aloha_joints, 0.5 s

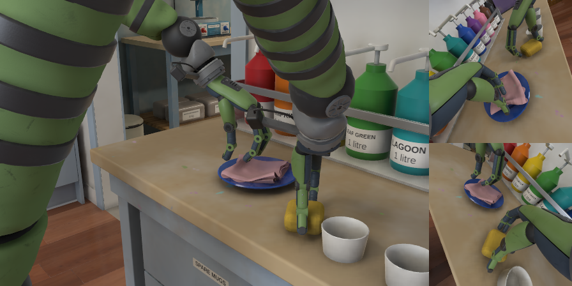R joints -5 11 -5 123 15 17 -54, 551 -215 887, 0 0 -100, 82 57 0, 81, tips 15 -7 144, 23 90 144, 6 89 144. L joints -18 29 2 104 12 24 -52, 604 1 911, 2 -2 -100, -53 85 -3, 28, tips 15 -19 147, 23 -62 143, 7 -63 143. Torso joints 341. Camera 25 -624 1234, 60 72 -33, 77 -64 -1
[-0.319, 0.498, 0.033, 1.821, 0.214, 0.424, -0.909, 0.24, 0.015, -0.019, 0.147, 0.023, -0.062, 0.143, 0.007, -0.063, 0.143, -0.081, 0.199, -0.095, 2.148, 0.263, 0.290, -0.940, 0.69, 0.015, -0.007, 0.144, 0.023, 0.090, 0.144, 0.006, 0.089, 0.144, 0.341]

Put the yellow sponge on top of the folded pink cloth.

[-0.253, 0.314, -0.001, 1.875, 0.198, 0.547, -0.915, 0.24, 0.015, -0.019, 0.146, 0.023, -0.062, 0.143, 0.006, -0.063, 0.143, -0.071, 0.204, -0.089, 2.150, 0.272, 0.284, -0.953, 0.34, 0.015, 0.008, 0.145, 0.023, 0.066, 0.143, 0.006, 0.065, 0.143, 0.341]
